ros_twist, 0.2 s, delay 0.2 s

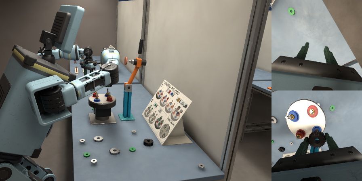R 520 96 238, 0 0 -100, 32 95 0, 55. L 526 423 193, 0 0 -100, -30 95 0, 52. Base. Camera -208 -1250 719, 55 77 -32, 82 -56 6

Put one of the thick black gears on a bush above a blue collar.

right_twist: {linear: {x: -0.004, y: -0.001, z: -0.044}, angular: {x: 0.00, y: 0.00, z: 0.00}}
right_gripper: {position: 0.045}
left_twist: {linear: {x: 0.000, y: 0.000, z: 0.000}, angular: {x: 0.00, y: 0.00, z: 0.00}}
left_gripper: {position: 0.052}
cmd_vel: {linear: {x: 0.000, y: 0.000}, angular: {z: 0.00}}
